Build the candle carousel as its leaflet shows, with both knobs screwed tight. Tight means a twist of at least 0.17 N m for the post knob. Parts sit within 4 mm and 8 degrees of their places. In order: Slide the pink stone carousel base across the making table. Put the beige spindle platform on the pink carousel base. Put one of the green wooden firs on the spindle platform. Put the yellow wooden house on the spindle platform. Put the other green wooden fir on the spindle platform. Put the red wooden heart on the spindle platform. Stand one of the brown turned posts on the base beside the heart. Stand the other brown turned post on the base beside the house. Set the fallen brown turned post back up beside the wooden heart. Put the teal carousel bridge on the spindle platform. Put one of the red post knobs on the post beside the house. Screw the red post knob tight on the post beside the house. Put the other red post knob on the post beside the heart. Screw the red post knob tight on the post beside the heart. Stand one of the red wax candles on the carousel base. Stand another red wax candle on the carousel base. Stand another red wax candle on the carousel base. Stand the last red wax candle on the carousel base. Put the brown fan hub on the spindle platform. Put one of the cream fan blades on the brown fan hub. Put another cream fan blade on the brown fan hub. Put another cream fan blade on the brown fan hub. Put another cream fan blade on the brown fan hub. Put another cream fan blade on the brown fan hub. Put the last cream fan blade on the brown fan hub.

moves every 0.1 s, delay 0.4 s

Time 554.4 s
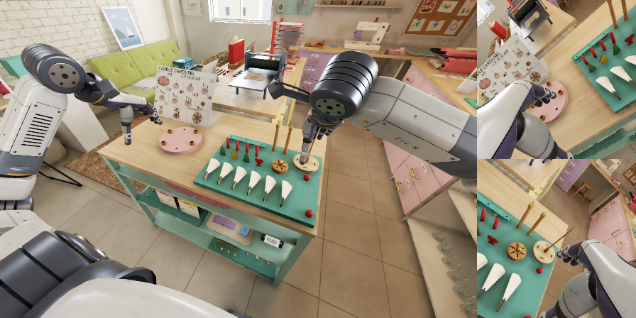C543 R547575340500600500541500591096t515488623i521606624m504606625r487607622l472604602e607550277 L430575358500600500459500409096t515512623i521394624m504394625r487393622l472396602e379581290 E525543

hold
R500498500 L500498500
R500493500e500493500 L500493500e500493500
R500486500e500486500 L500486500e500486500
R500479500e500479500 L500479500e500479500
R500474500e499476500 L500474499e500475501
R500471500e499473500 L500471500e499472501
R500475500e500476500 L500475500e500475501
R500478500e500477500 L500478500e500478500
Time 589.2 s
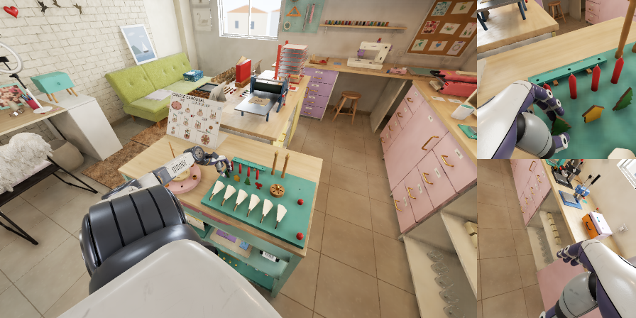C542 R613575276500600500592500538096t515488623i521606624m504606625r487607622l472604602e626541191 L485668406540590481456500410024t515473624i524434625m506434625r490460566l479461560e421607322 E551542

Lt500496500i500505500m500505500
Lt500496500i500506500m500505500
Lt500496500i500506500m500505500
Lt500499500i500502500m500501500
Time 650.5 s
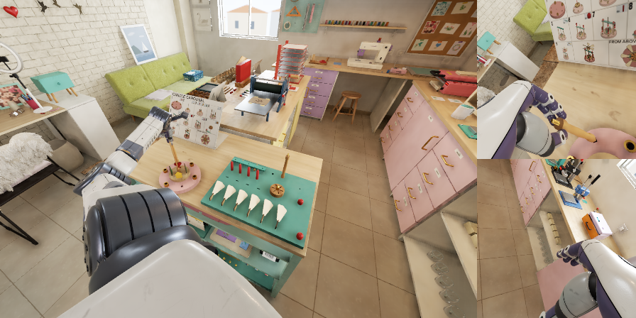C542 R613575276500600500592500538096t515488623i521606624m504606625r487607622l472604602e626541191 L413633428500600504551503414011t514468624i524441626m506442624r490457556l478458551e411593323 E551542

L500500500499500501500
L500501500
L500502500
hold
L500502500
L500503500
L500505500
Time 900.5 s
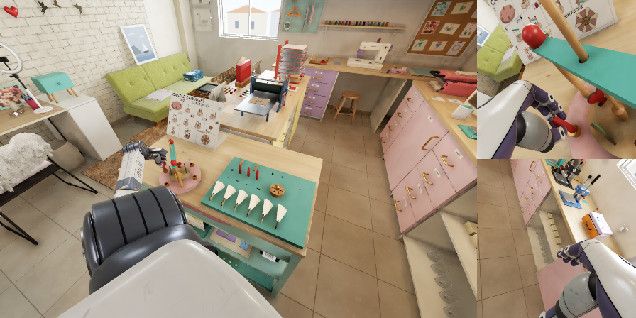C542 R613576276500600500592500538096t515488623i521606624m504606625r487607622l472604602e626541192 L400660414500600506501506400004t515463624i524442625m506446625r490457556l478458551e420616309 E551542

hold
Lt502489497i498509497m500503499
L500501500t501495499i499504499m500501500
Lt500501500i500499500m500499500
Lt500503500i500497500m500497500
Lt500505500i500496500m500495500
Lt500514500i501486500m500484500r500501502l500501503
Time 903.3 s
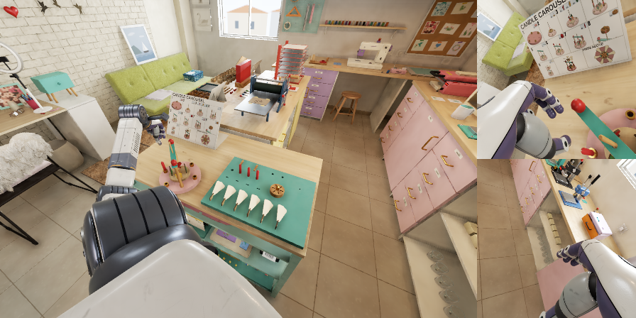C542 R613576276500600500592500538096t515488623i521606624m504606625r487607622l472604602e626541192 L409621420500600504513504401034t515478624i524428626m507428625r490460566l479461559e416606317 E551542

L566512498499490499500e516500514
L566517496499491499500
L565522494499493499500
L563526493499495499500
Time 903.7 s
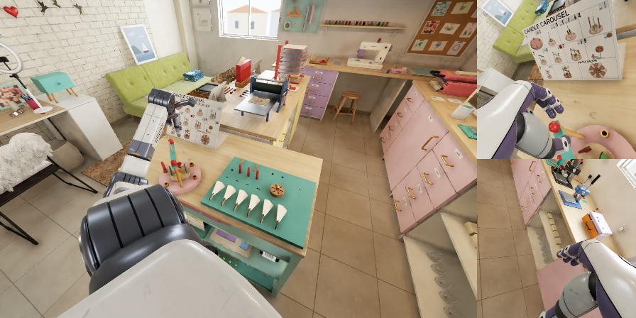C542 R613576276500600500592500538096t515488623i521606624m504606625r487607622l472604602e626541192 L433613422499600501529502404034t515478624i524428626m507428625r490460566l479461559e420602326 E551542

L560530493
L558534492
L555537492
L555540491
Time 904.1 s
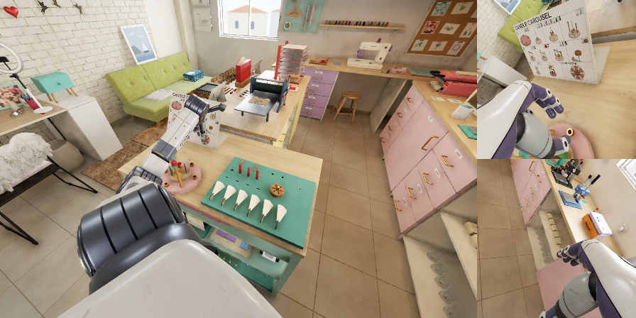C542 R613576276500600500592500538096t515488623i521606624m504606625r487607622l472604602e626541192 L460621420500600501540501408034t515478624i524428626m507428625r490460566l479461559e428603331 E551542

L553541492
L549540492
L537535493
L525528494
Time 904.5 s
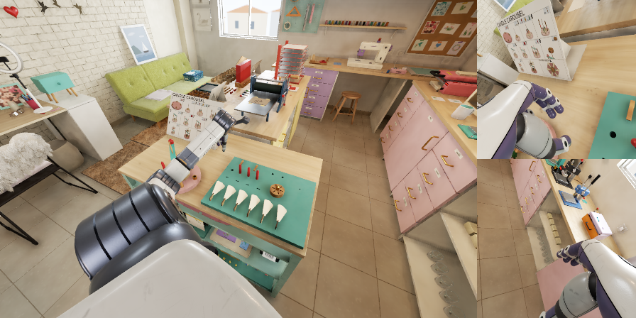C542 R613576276500600500592500538096t515488623i521606624m504606625r487607622l472604602e626541191 L483634417500600500541500409034t515478624i524428626m507428625r490460566l479461559e440609333 E551542

L512515498
L505507499
L500501500500499500500
hold
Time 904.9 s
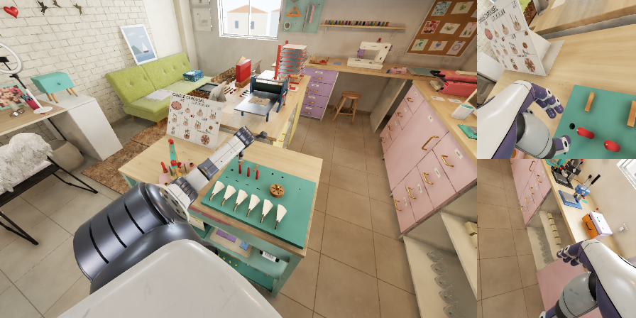C542 R613576276500600500592500538096t515488623i521606624m504606625r487607622l472604602e625541191 L500650414500600500541500409034t515478624i524428626m507428625r490460566l479461559e453616332 E551542

hold
L501511500t500502500i500498500m500498500
L501522500
L501527500i500499500
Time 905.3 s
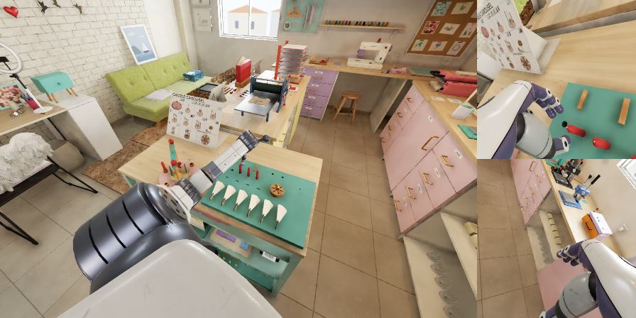C542 R613576276500600500592500538096t515488623i521606624m504606625r487607622l472604602e626541191 L503653414500600500542500409034t515478624i524428626m507428625r490460566l479461559e456618331 E551542

L501523500e499503497
L500515500e498501499
hold
hold
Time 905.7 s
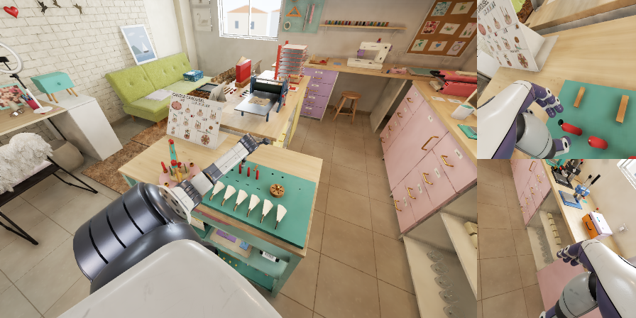C542 R613576276500600500592500538096t515488623i521606624m504606625r487607622l472604602e626541192 L503658414500600500542499409037t515479624i524427626m507427625r490460566l479461559e457618331 E551542

hold
Lt500494500i500506500m500505500
hold
Lt500495500i500506500m500505500
Lt500495500i500506500m500505500
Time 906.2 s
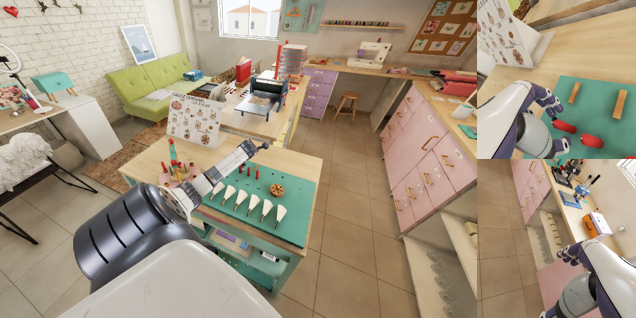C542 R613576276500600500592500538096t515488623i521606624m504606625r487607622l472604602e626541191 L503663414500600500542500409038t515479624i524427626m507426625r490460566l479461559e457619330 E551542

Lt500496500i500506500m500505500
Lt500496500i500506500m500505500
Lt500496500i500506500m500505500
Lt500495500i500506500m500505500
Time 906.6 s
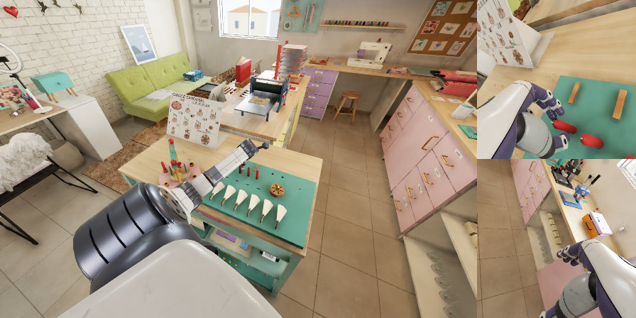C542 R613576276500600500592500538096t515488623i521606624m504606625r487607622l472604602e626541191 L503663414500600500542500409026t515473624i524433626m507432625r490460566l479461559e457619330 E551542

Lt500495500i500507500m500505500
Lt500495500i500507500m500505500
Lt500500499i500502499m500505500
Lt500496499i499504498m500502499
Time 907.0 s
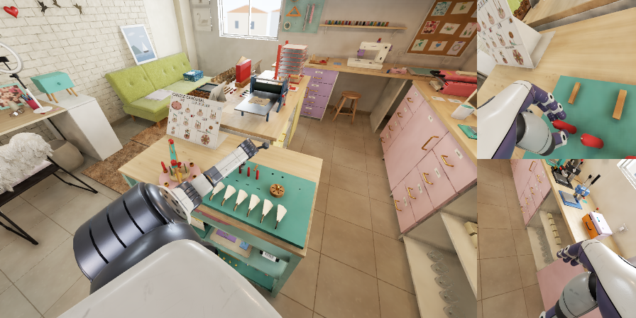C542 R613576276500600500592500538096t515488623i521606624m504606625r487607622l472604602e626541191 L503663414500600500542500409013t515468625i524441626m507439625r490460566l479461559e457619330 E551542

L500499500t501489497i498505498m499503498r500499499l500500499
L500493500t502484495i498507498m499504497r500500497l501500497
L499485500t501488496i499506498
L493481501i499507498r500500497l501499498
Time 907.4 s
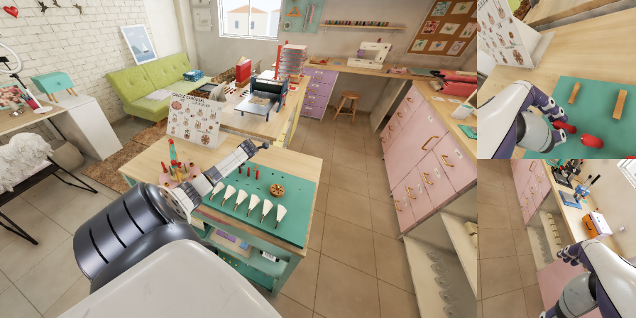C542 R613576276500600500592500538096t515488623i521606624m504606625r487607622l472604602e626541192 L503663414500600500542500409008t515467625i524446626m507443626r490460566l479461559e457619330 E551542

L485482502500498500500t501490497r500500497l500500498
L474485504500492500500l500500498
L464486507500486500500r500500497l500500498
L452487511501477500500
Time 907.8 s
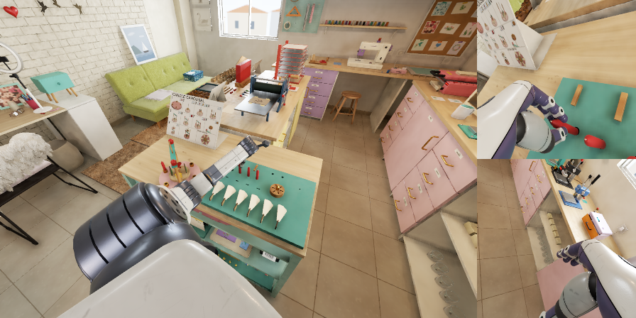C542 R613576276500600500592500538096t515488623i521606624m504606625r487607622l472604602e626541191 L503659414500600500542500409005t515464624i524446626m506442625r491460563l479460556e456619330 E551542

L442488515501471501500r500499497l500499498
L436492519501467501500t502488496i498506497m500506497l500499498
L435496522500467501500t502487496
L434500521500466501500t502486495i498507497m500507497r499499499l500499499
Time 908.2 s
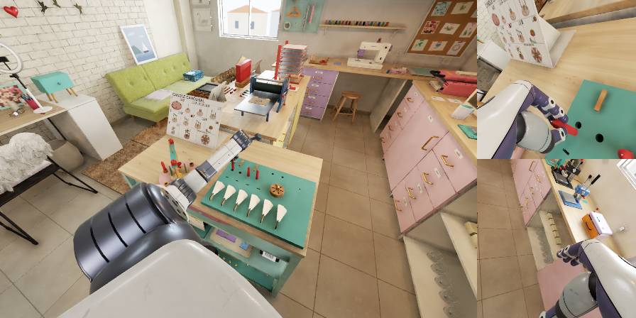C542 R613576276500600500592500538096t515488623i521606624m504606625r487607622l472604602e626541191 L491653416501600500554500416005t515464624i525447626m506442625r491460560l479460554e452617331 E551542

L435501518500466502500r499499499l500499499e503479519
L437504512500466502500e504477519
L440506507500467502500r500499499
L454508502500475502500
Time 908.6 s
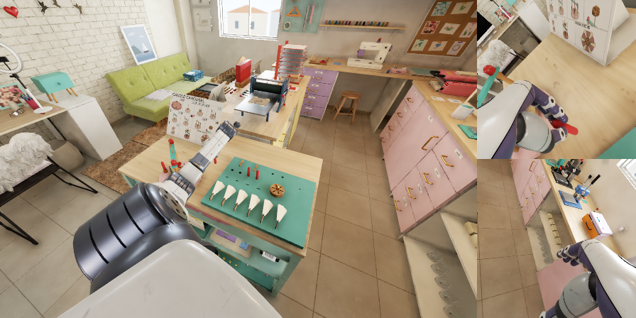C542 R613576276500600500592500538096t515488623i521606624m504606625r487607622l472604602e626541192 L466650424500600501585501447004t515464624i524447626m506443625r491459557l479459552e451613334 E551542

L468507499500484502500
L485504499501492501500
L495502499t502489496r500499500
Lt502489497
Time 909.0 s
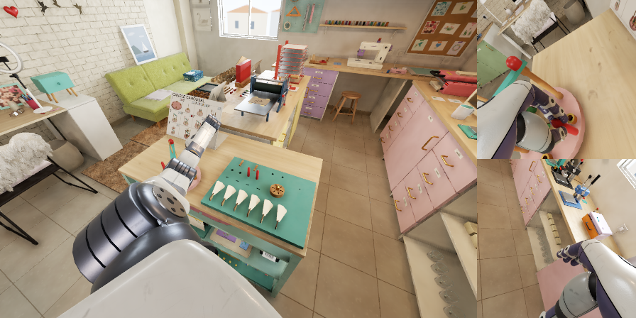C542 R613576276500600500592500538096t515488623i521606624m504606625r487607622l472604602e626541191 L441652428498600500600502491004t515464624i525447626m506442625r490458556l478458551e453605342 E551542

hold
hold
L498504501499501501500
L495507501498501502500
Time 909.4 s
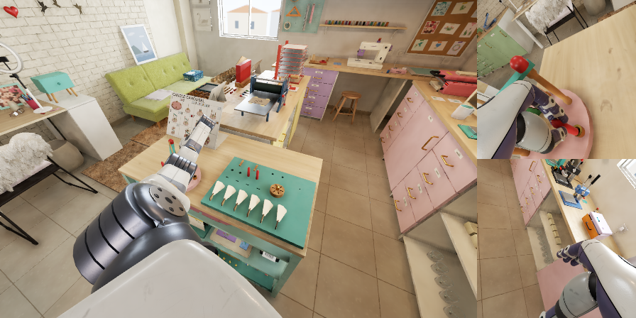C542 R613576276500600500592500538096t515488623i521606624m504606625r487607622l472604602e626541191 L435653427497600501600503502004t515464624i525448626m506443625r490457556l478458551e453601344 E551542

L496506501
hold
L500500500
hold
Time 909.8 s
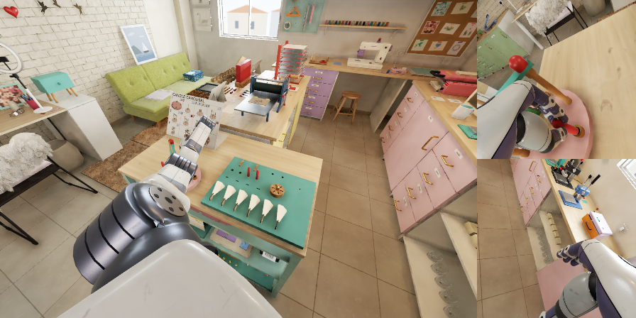C542 R613576276500600500592500538096t515488623i521606624m504606625r487607622l472604602e626541191 L435654427496600500600504501004t515464624i525448626m506443625r490457556l478458551e454601345 E551542

hold
hold
L500501500500500499500
L499502499500500498500
L499504499
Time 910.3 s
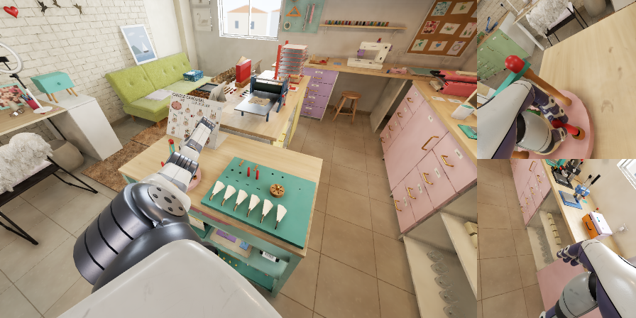C542 R613576276500600500592500538096t515488623i521606624m504606625r487607622l472604602e626541191 L434655428495600499600505500004t515464624i525448626m506443625r490457556l478458551e454601345 E551542

L499505499
L500506500
L500506500
L500506500
L499506500
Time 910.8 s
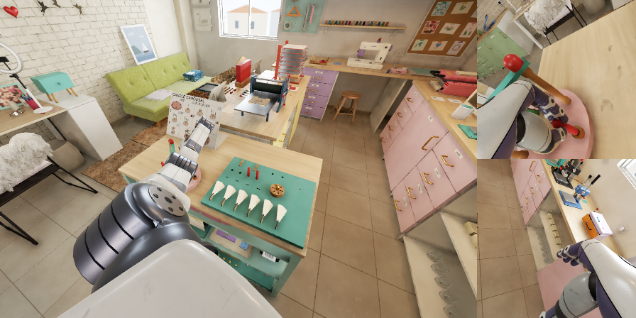C542 R613576276500600500592500538096t515488623i521606624m504606625r487607622l472604602e626541191 L434656427497600499600503500004t515464624i525448626m506443625r490457556l478458551e454601345 E551542

L499505501t503487496i497506498
L500504501
L500500500t503486495i498507497
Lt503485495i498508497
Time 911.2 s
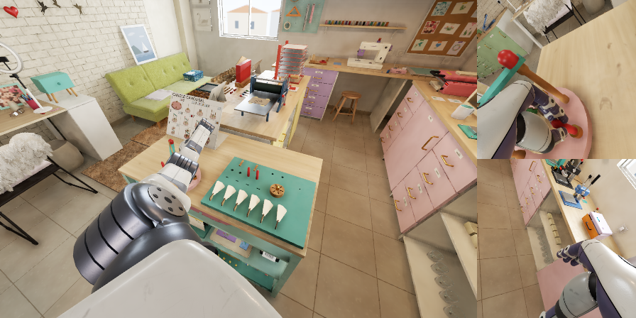C542 R613576276500600500592500538096t515488623i521606624m504606625r487607622l472604602e626541191 L434659427497600499600503500004t515464624i525448626m506443625r490457556l478458551e455601345 E551542

hold
Lm499508496
hold
hold
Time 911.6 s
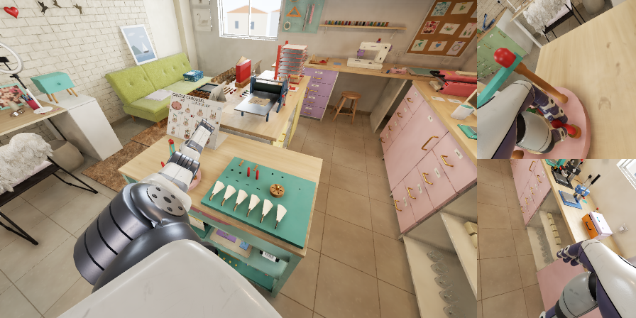C542 R613576276500600500592500538096t515488623i521606624m504606625r487607622l472604602e625541192 L433660428497600499600503500004t515464624i524447626m506443625r490457556l478458551e455600346 E551542

Lt502489496i498506497m500506497
Lt501496499i499502499m500502499
Lt500501500i500499500m500499500
Lt500503500i500497500m500497500
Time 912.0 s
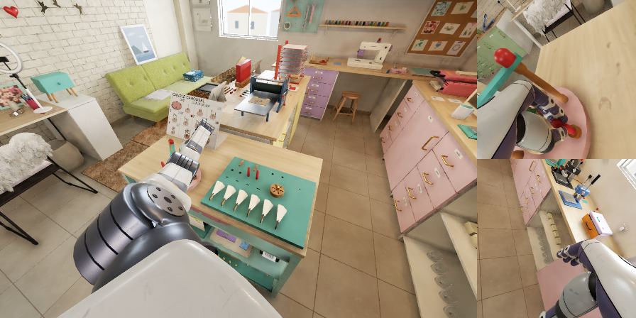C542 R613576276500600500592500538096t515488623i521606624m504606625r487607622l472604602e626541192 L433659428497600499600503500004t515464624i524447626m506443625r490457556l478458551e455601345 E551542

Lt500505500i500495500m500495500
Lt501515500i500485500m500485500r500502504l500500502
Lt500511500i500483500m500488500r500501503l501502505
Lt500506500i500488500m501494500r500503504l500501503
Li500496500r500501505l500502505
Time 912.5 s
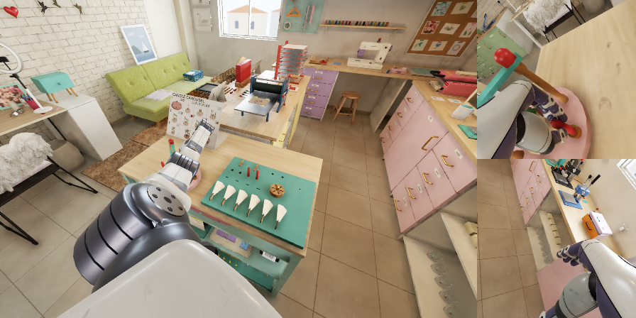C542 R613576276500600500592500538096t515488623i521606624m504606625r487607622l472604602e626541192 L433660427497600499600503500009t515467624i524445626m506440625r490457556l478458551e455601345 E551542

hold
Lr500499503l501501503
Lr500500502
L500498500r500500502l501500501
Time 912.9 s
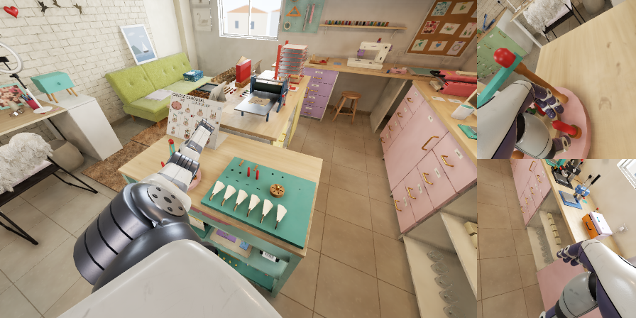C542 R613576276500600500592500538096t515488623i521606624m504606625r487607622l472604602e626541191 L433660427497600499600503500035t515478624i524428626m506428625r490460561l478459555e455601345 E551542

L500489500l500500501
L501479500
L506474501500503500500
L513475502500507500500
L526477503500516500500
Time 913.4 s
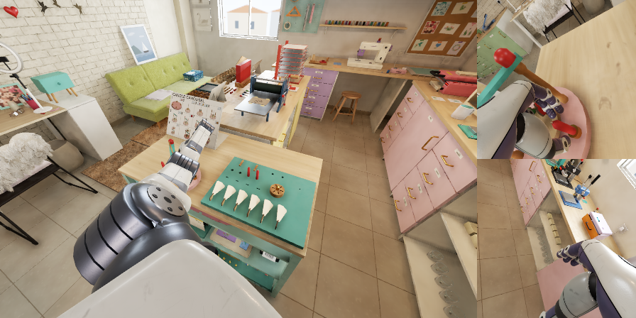C542 R613576276500600500592500538096t515488623i521606624m504606625r487607622l472604602e626541191 L434659427497600499600503500034t515478624i524429626m507429625r490460565l479461559e455601345 E551542

L539479503500524499500
L553485500500530499500
L561491497500533499500
L564498491499533498500
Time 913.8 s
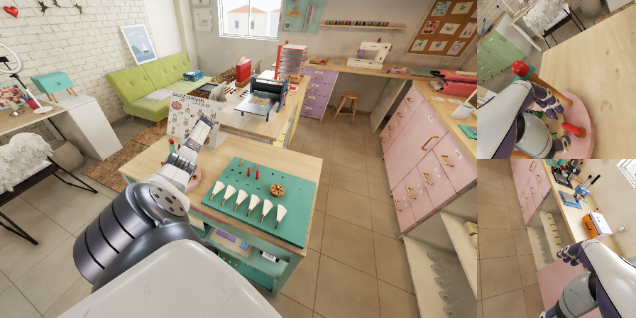C542 R613576276500600500592500538096t515488623i521606624m504606625r487607622l472604602e626541191 L436650428497600499600503496034t515478624i524429626m507429625r490460566l479461559e453601344 E551542

L565502485499532498500
L563506481500530498500e499515487
L561509479500529499500e499513488
L559511477499527499500e502512489
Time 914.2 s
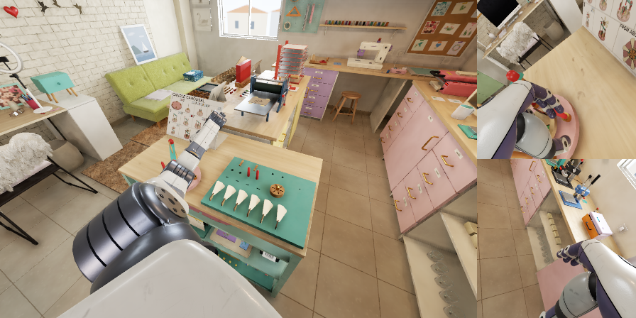C542 R613576276500600500592500538096t515488623i521606624m504606625r487607622l472604602e626541191 L455644428497600501591503459034t515478624i524429626m507429625r490460566l479461559e451607340 E551542

L561513475499526499500e508512490
L561513476499519499500e517512492
L559513477499511499500e525511495
L547510483500505499500
